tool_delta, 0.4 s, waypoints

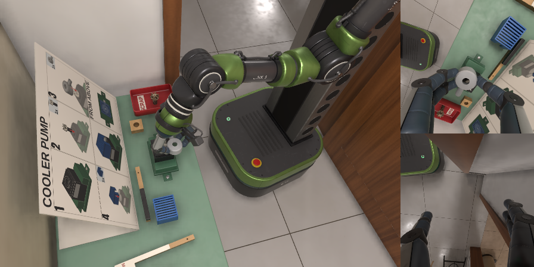R -123 910 960, 0 100 0, -89 0 -46, 126, tips 0 -75 146, 12 74 147, -12 74 147. L -12 725 392, 0 100 0, -76 0 -65, 29, tips 0 22 144, 12 -24 147, -12 -23 146. Camera 1624, 7 86 51, 100 -8 0

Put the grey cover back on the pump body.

R500500500500500500500 L463508505500499506485t500477490i500521492m500520493
